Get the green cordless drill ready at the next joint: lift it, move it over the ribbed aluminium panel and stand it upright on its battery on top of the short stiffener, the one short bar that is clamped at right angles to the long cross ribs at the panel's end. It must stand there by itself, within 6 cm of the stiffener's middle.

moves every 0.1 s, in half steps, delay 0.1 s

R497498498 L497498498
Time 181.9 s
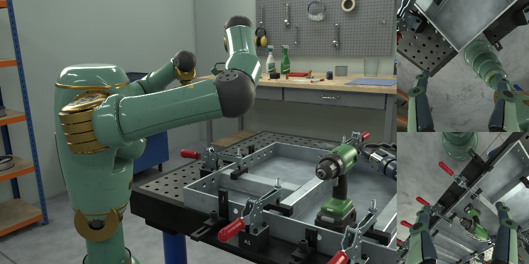C515 R524543479499600500492500600083t500451596i500549597e514527423 L490564538501600500507500400083t500550596i500451597e449548577

L515500491499494494500e518510496
L544504479499484489500e549522489
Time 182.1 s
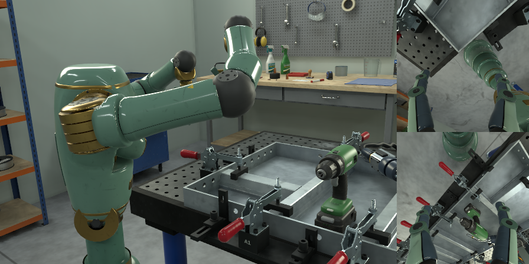C515 R524543480499600500492500600083t500451596i500549597e514527423 L492564538502600499509499400083t500550596i500451597e450549577

L571506467498478483500e573530481
L589508460497474480500e580522476
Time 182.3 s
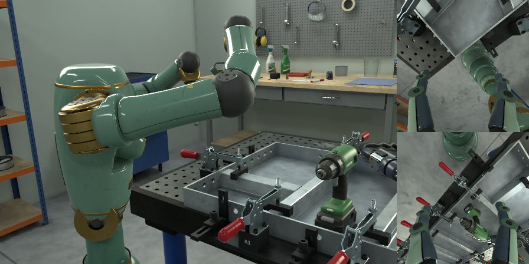C515 R524543480499600500492500600083t500451596i500549597e514527423 L500565534508600499517497402083t500550596i500451597e458552575

L596510458496470479500e578510471
L597510456494470478500e569500473
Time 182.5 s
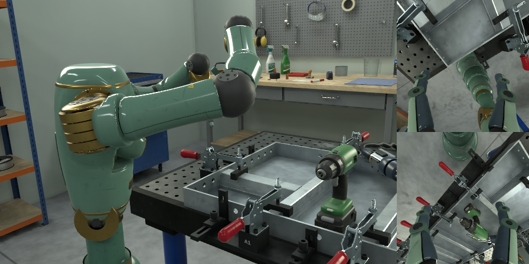C515 R524543480499600500492500600083t500450596i500549597e514527423 L511566530515599498528494404083t500550596i500451597e466553572

L595508455493470477500e563496470
L595506455492470478500e564502463
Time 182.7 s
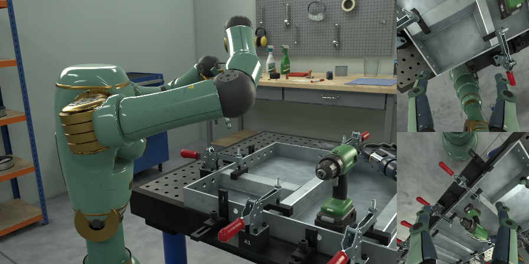C515 R524543480499600500492500600083t500450596i500549597e514527423 L521567525524597498538489408083t500550596i500451597e473552569

L594508457490472477500
L593510458490472477500
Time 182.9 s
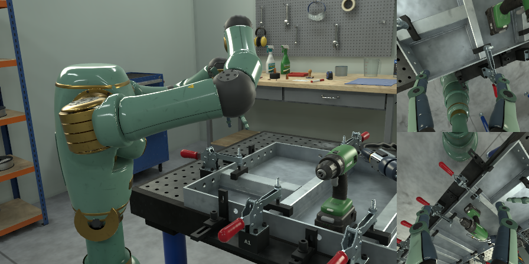C515 R524543479499600500492500600083t500450596i500549597e514527423 L532568520532595497546482413083t500550596i500451597e480553564

L593510458487472477500e557548436
L594510454486472479500e558564418
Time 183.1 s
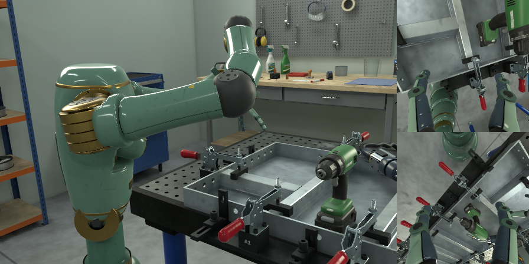C515 R524543480499600500492500600083t500450596i500549597e514527423 L543569516540592497553474419083t500550596i500451597e486558558

L594512454486472479500e553556412
L594510457486474479500e544542413
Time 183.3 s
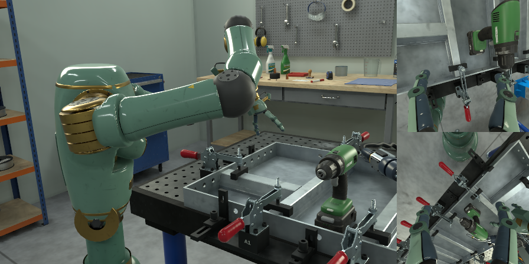C515 R524543479499600500492500600083t500450596i500549597e514527423 L554571511547588496559466427083t500550596i500451597e492564548

L593510458484474478500e540530412
L593508458482474478500e536520411
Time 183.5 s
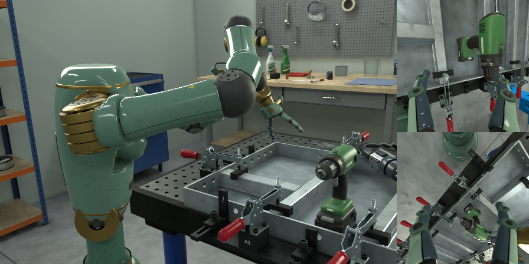C515 R524543479499600500492500600083t500450596i500549597e514527423 L564572506554584496563457435083t500550596i500451597e496568539

L583508461483478479500e531510418
L570506465487482485500e522504426
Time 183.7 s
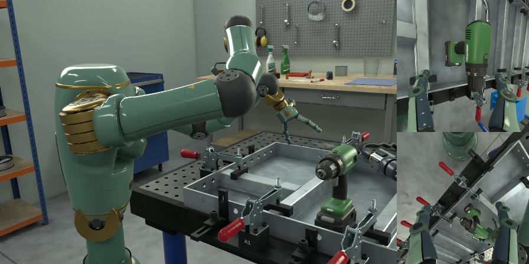C515 R524543479499600500492500600083t500450596i500549597e514527423 L574573502560580495565448444083t500550596i500451597e499569530

L543504477491488488500e515500448
L516500489
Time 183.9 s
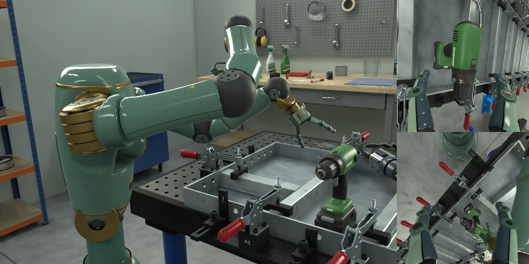C515 R524543479499600500492500600083t500450596i500549597e514527423 L580573499563577495565443449083t500550596i500451597e500569524

hold
hold
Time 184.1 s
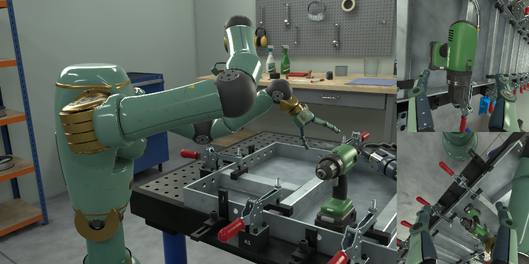C515 R524543479499600500492500600083t500450596i500549597e514527423 L580573499564577495565443450083t500550596i500451597e500569523

R498500499
hold
hold
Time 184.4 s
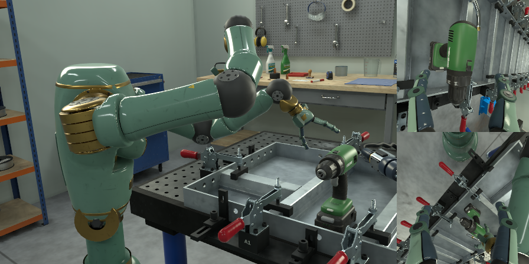C515 R524543479499600500492500600083t500450596i500549597e514527423 L580573499564577495565443450083t500550596i500451597e500569523

L494496498
hold
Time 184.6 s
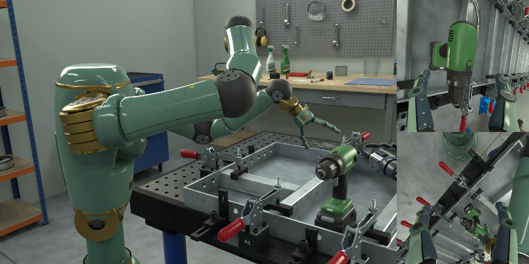C515 R524543479499600500492500600083t500450596i500549597e514527423 L580573499564577495565443450083t500550596i500451597e500569524

hold
L500502500
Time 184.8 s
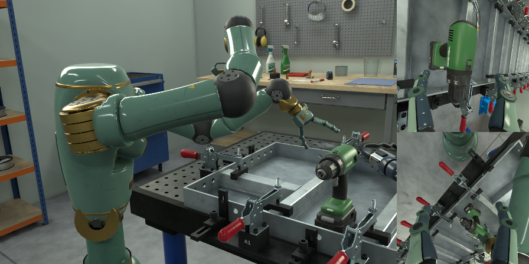C515 R524543479499600500492500600083t500450596i500549597e514527423 L580573499564576495565443450083t500550596i500451597e500569524

L517520498500504500500e504502478
L535540494500508500500e507502458
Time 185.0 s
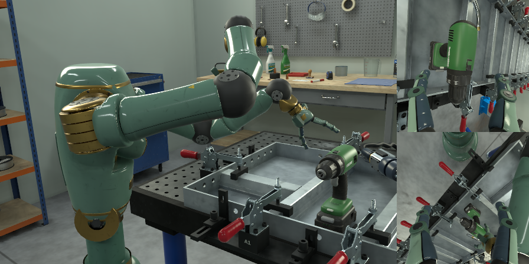C515 R524543479499600500492500600083t500450596i500549597e514527423 L581574499564576495564443449083t500550596i500451597e500570522

L546556490500508500500e511492453
L547560488500506500500
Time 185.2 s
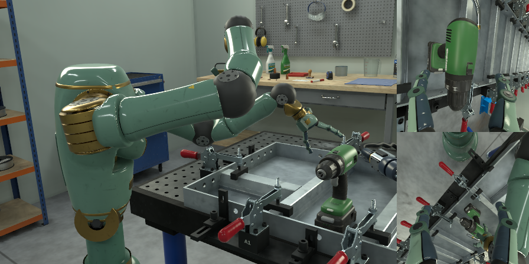C515 R524543479499600500492500600083t500450596i500549597e514527423 L585579498564577493563443447083t500550596i500451597e501569517

L540552491
L528536494
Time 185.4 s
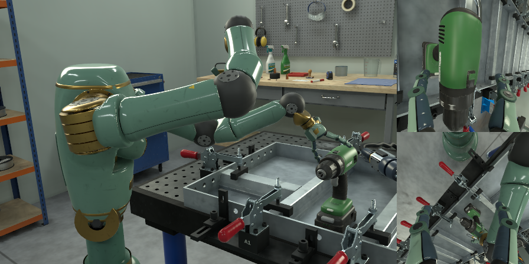C515 R525543479499600500492500600083t500450596i500549597e514527423 L591586497563577491562443446083t500550596i500451597e503566513

L512518497
hold
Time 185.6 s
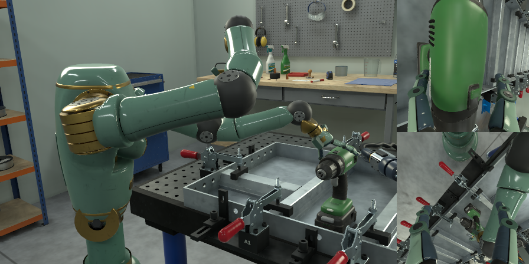C515 R524543479499600500492500600083t500450596i500549597e514527423 L594590496563577491562443446083t500550596i500450597e504564512

hold
hold
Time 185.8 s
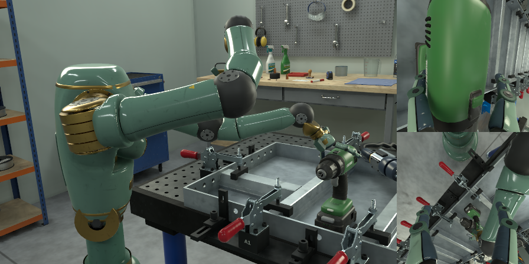C515 R524543479499600500492500600083t500450596i500549597e514527423 L594590496564577491562443446083t500547597i500450596e504564512

hold
Lt500496500
Lt500495500
Lt500495500
Lt500496500
Lt500496500
hold
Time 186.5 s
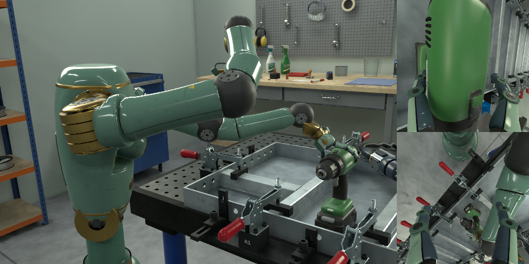C515 R524543479499600500492500600083t500450596i500549597e514527423 L594590496564577491562443446081t500541597i500450596e504564512

Lt500498500
Lt500498500
hold
Lt500501500i500502501
Lt500492502i500519505
Lt500476499i500545501
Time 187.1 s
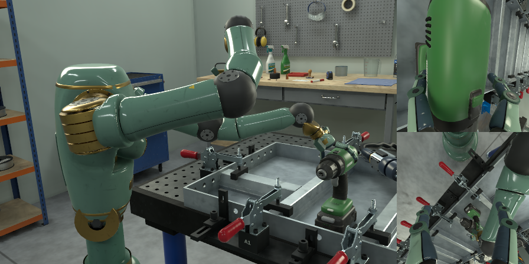C515 R524543479499600500492500600083t500450596i500549597e514527423 L594590496564577492562443446079t500540597i500450597e504564512

Lt500461491i500565485
Lt500462488i500562476
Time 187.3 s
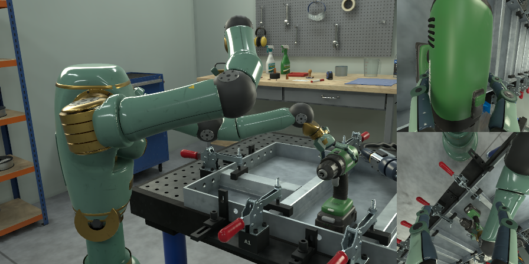C515 R524543479499600500492500600083t500450596i500549597e514527423 L594590496563577492562443446060t500532598i500462600e504564512

L496492499t500463486i500561473
L496480499
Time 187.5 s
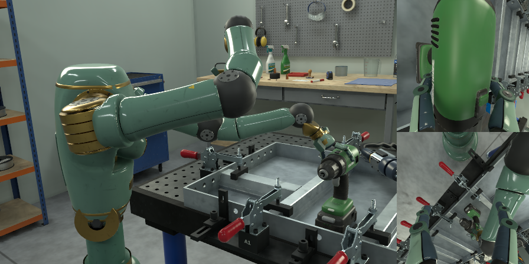C515 R524543479499600500492500600083t500450596i500549597e514527423 L594590496563577492562443446058t500531598i500462600e504564512

L496466499
L493446499
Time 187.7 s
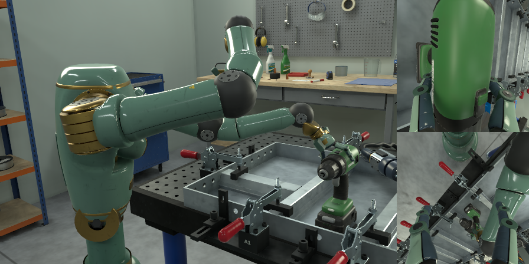C515 R525543479499600500492500600083t500450596i500549597e514527423 L594589497563577492562443446059t500530598i500460599e504564512

L492432501
L492420501
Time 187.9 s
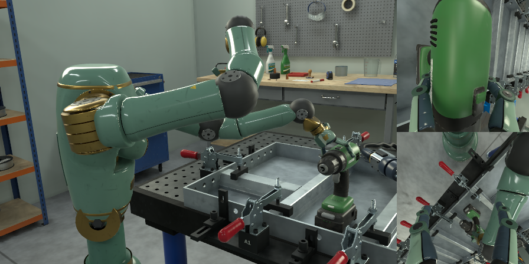C515 R525543479499600500492500600083t500450596i500549597e514527423 L594584497563577491562443446059t500529598i500459599e505562512

L494422498t500467487i500563474
L494436498
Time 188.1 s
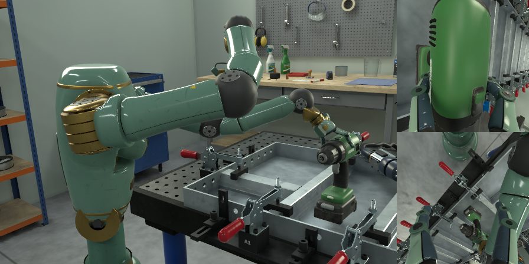C515 R524543479499600500492500600083t500450596i500549597e514527423 L594576497564577491562443447059t500528598i500459599e506559512

L493452499
L494470501
